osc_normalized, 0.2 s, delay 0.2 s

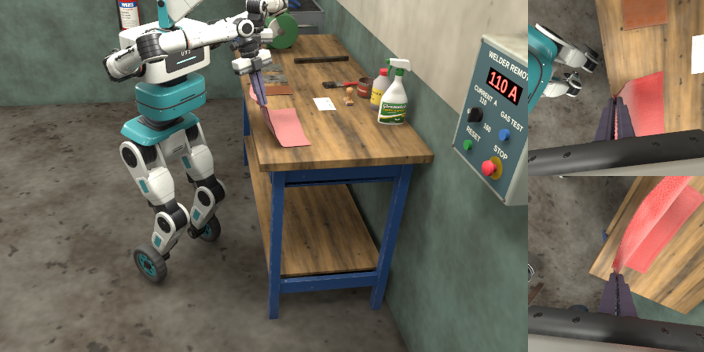R 531 -9 1085, 26 9 -96, 34 92 18, 3. L 335 194 1086, 0 0 -100, 71 71 0, 5. Camera 1448 -1193 1763, -51 66 -55, 79 61 1

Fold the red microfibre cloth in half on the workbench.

[0.104, 0.138, -0.168, 0.122, 0.042, -0.165, 1.00, 0.115, 0.146, -0.171, 0.000, 0.001, 0.009, 0.89]
